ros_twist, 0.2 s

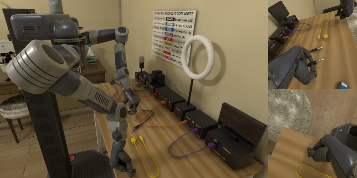R 252 -495 26, 61 -35 -71, -77 -3 -64, 0, tips 30 55 118, 19 39 120, 6 45 63, -10 43 56, -22 42 51. L 330 -149 44, -25 -11 -96, -57 82 5, 2, tips 18 -34 106, 19 -57 108, 7 -46 63, -11 -43 56, -22 -41 51. Base. Camera 131 -900 567, 27 87 -43, 96 -29 0

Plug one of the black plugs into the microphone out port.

right_twist: {linear: {x: 0.000, y: 0.000, z: 0.000}, angular: {x: 0.00, y: 0.00, z: 0.00}}
right_gripper: {position: 0.000}
right_thumb: {thumb_x: 0.000, thumb_y: 0.000, thumb_z: 0.000}
right_index: {index_x: 0.000, index_y: 0.000, index_z: 0.000}
right_middle: {middle_x: 0.000, middle_y: 0.000, middle_z: 0.000}
right_ring: {ring_x: 0.000, ring_y: 0.000, ring_z: 0.000}
right_little: {little_x: 0.000, little_y: 0.000, little_z: 0.000}
left_twist: {linear: {x: 0.024, y: 0.044, z: 0.017}, angular: {x: 0.01, y: 0.04, z: 0.48}}
left_gripper: {position: 0.000}
left_thumb: {thumb_x: 0.000, thumb_y: 0.000, thumb_z: 0.000}
left_index: {index_x: 0.000, index_y: 0.000, index_z: 0.000}
left_middle: {middle_x: 0.000, middle_y: 0.000, middle_z: 0.000}
left_ring: {ring_x: 0.000, ring_y: 0.000, ring_z: 0.000}
left_little: {little_x: 0.000, little_y: 0.000, little_z: 0.000}
cmd_vel: {linear: {x: 0.000, y: 0.000}, angular: {z: 0.00}}
